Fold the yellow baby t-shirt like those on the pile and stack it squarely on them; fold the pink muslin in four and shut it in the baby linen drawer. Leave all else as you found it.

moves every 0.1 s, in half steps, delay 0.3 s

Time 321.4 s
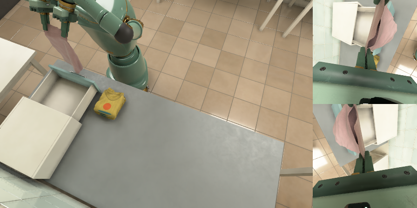C567 R359665424480578441470438428002e309649482 L385665413461578450530561573002e462655405

hold
hold
hold
hold
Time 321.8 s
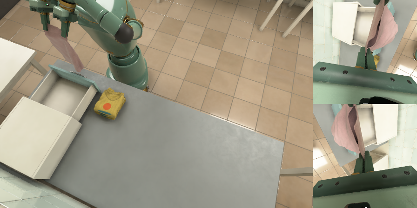C567 R359665424480578441470438428002e309648482 L385665413461578450530561573002e462655405

hold
hold
hold
hold
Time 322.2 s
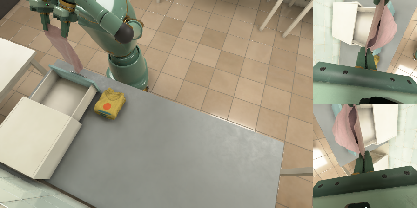C567 R359665424480578441470438428002e309648482 L385665413461578450530561573002e462655405

hold
hold
hold
hold
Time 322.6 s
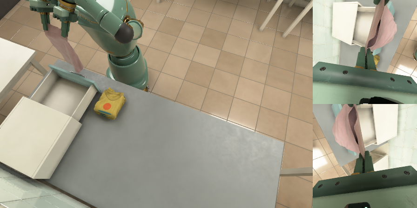C567 R360665424480578441470438428002e309648482 L385665413461578450530561573002e462655405

R499508498502500499500 L499508498
R496518495504500500500 L497518497502500499500
R493524492 L494524491
R491526488504500499500 L494526490502500499500
R492528486 L492528486504500499500
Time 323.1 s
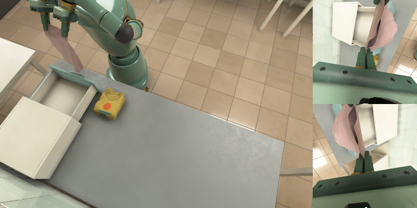C567 R360666424481578441470438427002e308649482 L385666413461578450530562573002e462655405

R491530482504502499500 L491528482
R489528478 L491528478504500499500
R488522475502500499500 L489524472
R487520467504500499500 L486520465504500499500
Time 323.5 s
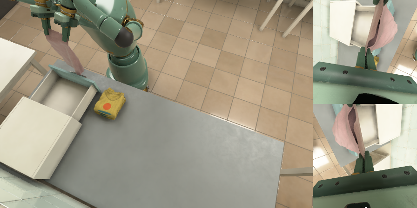C567 R358672421481580443470440426002e306652479 L383672411461579452530560574002e461659402

R484518459504500499500 L484518459e482534481
R481516452 L482516454501500497500e477538481
R478516451502500499500 L480516450502500499500e483536483
R478518451504500499500 L480518450504498499500e485536484
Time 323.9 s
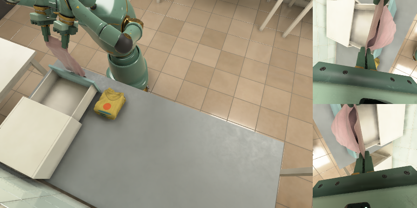C567 R355677415481582445469442424002e305655476 L381677405462580454531558576002e459665398

R479518448 L480520450
R479520448502500499500 L480520450502500499500
R480520450501500497500 L480520450502500499500
R480522450501500497500 L480522450502500499500
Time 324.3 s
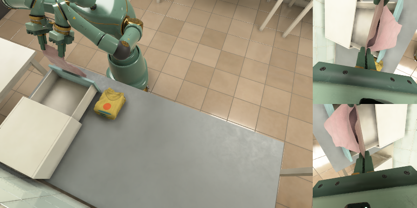C567 R350682403482583448468445423002e305660470 L376682393464582456531555578002e454675394

R480524450502500499500 L481524452502500499500
R482526454504500499500 L482526454502500499500
R482528455 L482528455502500499500e476540494
R483530457502500499500 L483532457502500499500e476542494
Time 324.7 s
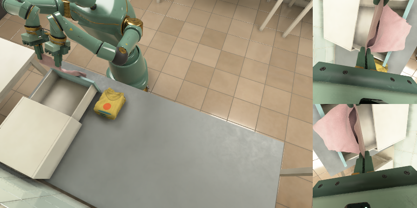C567 R346686394483584449468447422002e305663467 L372686383464583458532553578002e451680392

R483530457502500499500 L484532459502500499500e481536497
R484532461502500499500 L484532461502498499500e480534499
R485530463 L486530465
R487530467 L487530467500500500500
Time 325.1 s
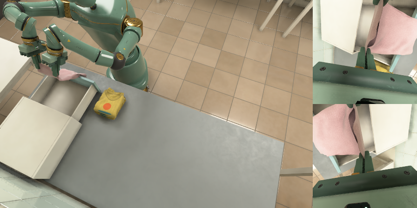C567 R342692384484586451467449421002e307668462 L368692373465585460533551579002e446688390

R487530467 L487528467
R488526470 L488528470
R490524474 L490526474
R490522476 L491522478
